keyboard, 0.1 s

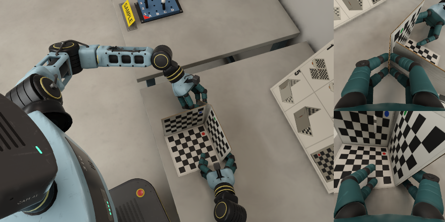R 127 901 240, -6 51 86, 96 -20 19, 58, tips 19 -37 131, 19 37 131, -19 36 131, -19 -36 131. L 81 847 411, 58 66 -48, -59 -7 -80, 0, tips 18 6 130, 19 -6 130, -19 -7 130, -19 6 129. Base. Camera 938, -4 91 42, 100 4 0

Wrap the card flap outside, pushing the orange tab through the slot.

R> x2
